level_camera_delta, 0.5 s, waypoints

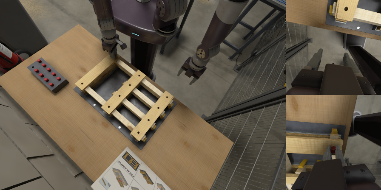R -128 652 498, 0 100 0, 42 0 91, 16. L 276 613 338, 0 100 0, -77 0 63, 69. Base. Camera 768, 7 93 35, 100 -7 0

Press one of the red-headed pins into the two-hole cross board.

R500499500500500500515 L500500500500500500500 B500500500
